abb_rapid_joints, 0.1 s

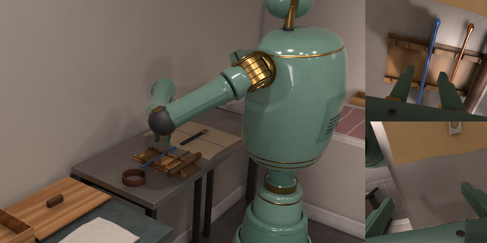R joints 69 49 -83 131 106 -112 28, 325 -176 982, 0 0 -100, 100 0 0, 110. L joints 52 50 -64 113 100 -113 4, 402 238 938, 0 0 -100, -100 -1 0, 40. Torso joints 405. Base. Camera -624 1520 1728, 54 -74 -40, -80 -60 3
T_ROB_R: MoveAbsJ [69.0,48.7,-83.0,131.3,106.1,-111.9,27.7], vmax, fine, tool0;
T_ROB_R: g_MoveTo 110.0;
T_ROB_L: MoveAbsJ [52.1,49.6,-63.8,112.8,100.3,-113.4,4.1], vmax, fine, tool0;
T_ROB_L: g_MoveTo 39.9;
Set_torso [405.2];
Set_base [0.0,0.0,0.0];

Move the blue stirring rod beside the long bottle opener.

T_ROB_L: MoveAbsJ [51.5,51.4,-63.1,112.6,100.3,-112.4,2.1], vmax, fine, tool0;
Set_base [0.1,-0.2,0.0];
